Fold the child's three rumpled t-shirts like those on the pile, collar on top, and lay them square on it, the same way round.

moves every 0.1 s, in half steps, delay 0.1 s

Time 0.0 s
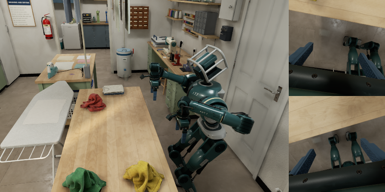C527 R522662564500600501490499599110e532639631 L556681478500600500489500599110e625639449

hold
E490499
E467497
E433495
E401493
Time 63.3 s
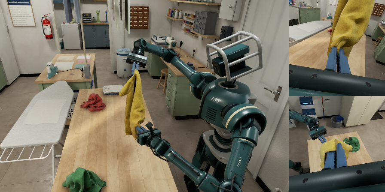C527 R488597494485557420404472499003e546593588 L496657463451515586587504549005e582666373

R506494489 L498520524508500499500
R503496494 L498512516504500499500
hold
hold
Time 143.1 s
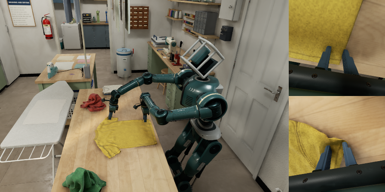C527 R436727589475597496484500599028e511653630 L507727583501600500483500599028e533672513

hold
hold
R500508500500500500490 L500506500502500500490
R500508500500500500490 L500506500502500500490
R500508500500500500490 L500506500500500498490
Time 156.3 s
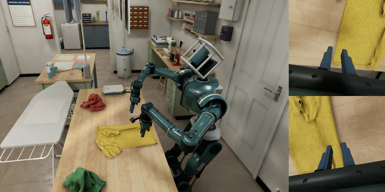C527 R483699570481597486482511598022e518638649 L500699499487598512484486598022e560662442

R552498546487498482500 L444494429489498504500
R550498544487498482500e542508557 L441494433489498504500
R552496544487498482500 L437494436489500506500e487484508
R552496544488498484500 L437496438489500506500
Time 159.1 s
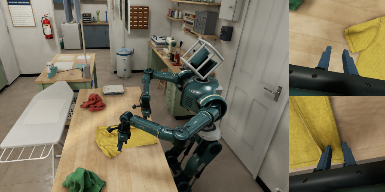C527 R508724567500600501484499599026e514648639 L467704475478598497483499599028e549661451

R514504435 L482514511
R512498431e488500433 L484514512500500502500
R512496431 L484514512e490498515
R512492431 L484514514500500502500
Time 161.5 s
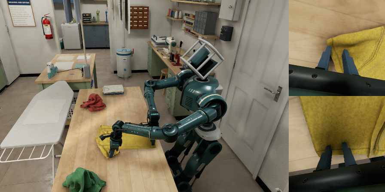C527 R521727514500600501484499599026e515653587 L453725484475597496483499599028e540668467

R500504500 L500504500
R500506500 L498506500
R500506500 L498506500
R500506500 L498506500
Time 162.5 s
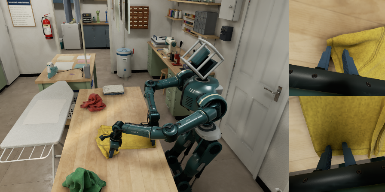C527 R521727514500600501484499599026e515653587 L452726484474597496483499599028e539668468

R500506500500500500490 L500506500500500500490
R500506502500500498490 L500508498498498498490
R500506502500500498492 L501508496498498498491
R500506500500500500493 L500508498500500500493
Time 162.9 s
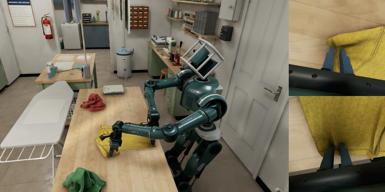C527 R521727514500600501484500599013e515653587 L452726484474597496483499599013e539668468

L500508498500500500500
hold
hold
R500504500
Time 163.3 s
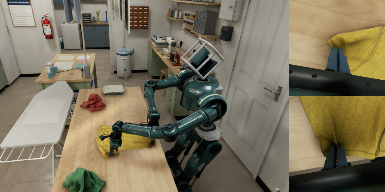C527 R521727514500600500484500599004e515653587 L452726484474597496483499599003e539668468

hold
R500506500
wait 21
L500510498
hold
L502508498
hold
hold
L500510498
hold
hold
L500508498
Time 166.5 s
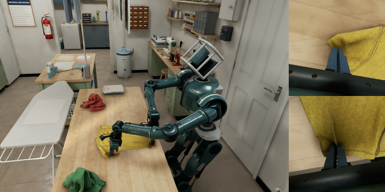C527 R521727514500600500484500599004e515653587 L452726484474597496483499599003e539668468

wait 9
L500510498
hold
L502508498
R500508500
hold
hold
R498500500
hold
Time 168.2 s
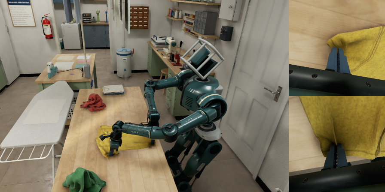C527 R521727514500600500484500599004e515653587 L452726484474596496483499599003e539668468

R500502500500500500495
hold
hold
hold
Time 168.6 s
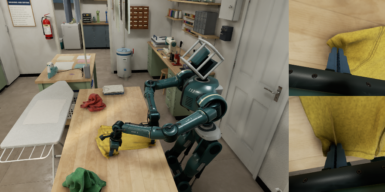C527 R521727514500600500484500599002e515653587 L452726484474596496483499599003e539668468

R498502500500500500522
hold
hold
hold
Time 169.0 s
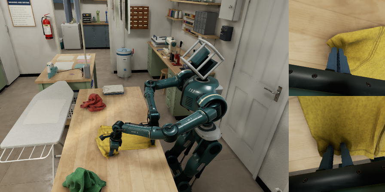C527 R521727514500600500484500599023e515653587 L452726484474596496483499599003e539668468

hold
hold
R500498500500500500488
R500494502
R498482502502500498500
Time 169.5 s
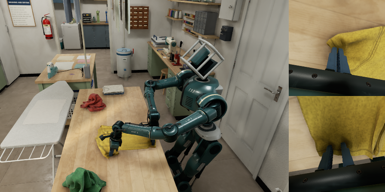C527 R521727514500600500484500599016e515653587 L452726484474596496483499599003e539668468

R498470502
R499468510500492500500
R496474524500486500500
R496486542500482500500
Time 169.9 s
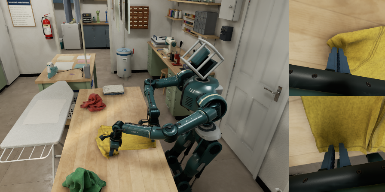C527 R521721516500600501480499598012e515651588 L452726484474596496483499599003e539668468

R495496558500480500500
R494502564500480500500
R492502564502482498500e489488559
R493500562502482498500
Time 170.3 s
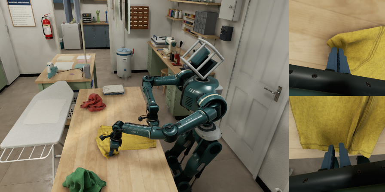C527 R520720528500600501466499594012e511649599 L452726484474597496483499599003e539668468

R493500560500482500500
R495506560500482500500
R496512552500482500500
R499524534
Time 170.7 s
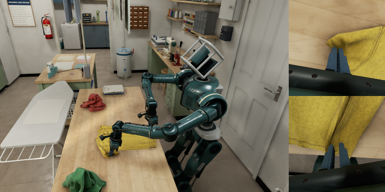C527 R518721541500600501454499589012e510647612 L452726484474597496483499599003e539668468

R502530516502496498500
R501526506
R499518504
hold
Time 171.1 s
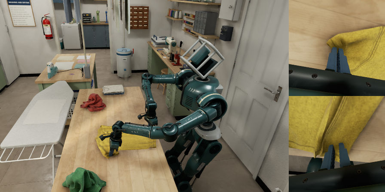C527 R518726545500600502451499587012e510650616 L452726484474597496483499599003e539668468

hold
hold
R498502500
hold
R500504500
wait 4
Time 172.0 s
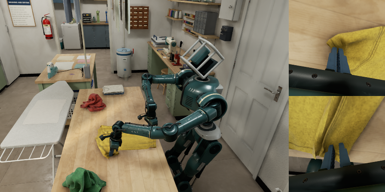C527 R518727545500600502451499587012e510651616 L452726484474596496483499599003e539668468

hold
R498504502
R497504506500498500500
R496504512500496500500
R495502519500494500500
R492504529500492500500
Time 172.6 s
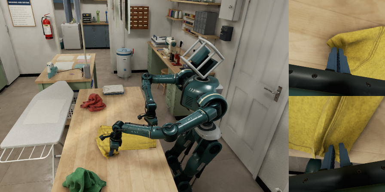C527 R518727547500600501449499586012e510651617 L452726484474596496483499599003e539668468

R490504539500488500500
R489504545500486500500
R489504547500486500500
R489504545500486500500
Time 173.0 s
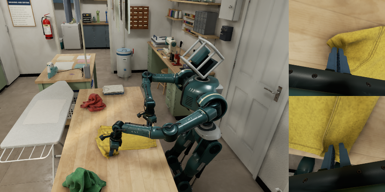C527 R516727555500600501442499582012e510650625 L452726484474596496483499599003e539668468

R489504545500486500500
R490504541502488500500
R491504535502490500500
R494504527500492500500
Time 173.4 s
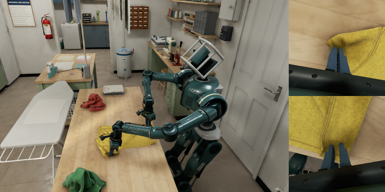C527 R514727563500600501435499576012e512649634 L452726484474596496483499599003e539668468

R495504519
R498504512502498500500
hold
hold
